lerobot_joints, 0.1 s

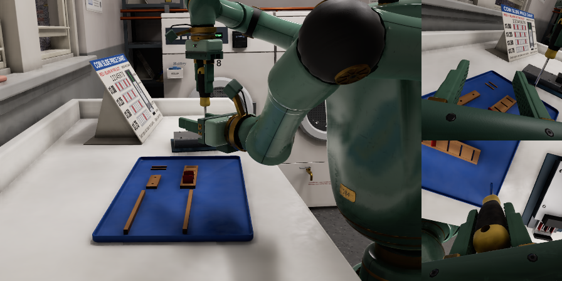R joints 143 72 -115 124 -110 119 -8, 386 -328 208, 0 1 -100, 31 -95 -2, 33. L joints 112 20 -129 121 -33 -56 -25, 457 -98 170, 42 -91 0, -91 -42 0, 58. Torso joints 270. Base. Camera 646 770 355, -23 -94 -25, -97 25 -2
{"right_j1.pos": 143.2, "right_j2.pos": 72.2, "right_j3.pos": -114.6, "right_j4.pos": 123.6, "right_j5.pos": -110.2, "right_j6.pos": 119.0, "right_j7.pos": -8.3, "right_grip.pos": 30, "left_j1.pos": 111.7, "left_j2.pos": 19.6, "left_j3.pos": -128.6, "left_j4.pos": 121.1, "left_j5.pos": -33.0, "left_j6.pos": -56.4, "left_j7.pos": -24.7, "left_grip.pos": 53, "t1.pos": 270.4, "forward.pos": 0.0, "left.pos": 0.0, "turn_left.pos": 0.0}

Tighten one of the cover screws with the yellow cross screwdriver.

{"right_j1.pos": 146.5, "right_j2.pos": 76.4, "right_j3.pos": -116.8, "right_j4.pos": 124.2, "right_j5.pos": -113.8, "right_j6.pos": 123.3, "right_j7.pos": -23.2, "right_grip.pos": 0, "left_j1.pos": 111.7, "left_j2.pos": 19.6, "left_j3.pos": -128.6, "left_j4.pos": 121.1, "left_j5.pos": -33.0, "left_j6.pos": -56.4, "left_j7.pos": -24.7, "left_grip.pos": 53, "t1.pos": 270.4, "forward.pos": 0.0, "left.pos": 0.0, "turn_left.pos": 0.0}
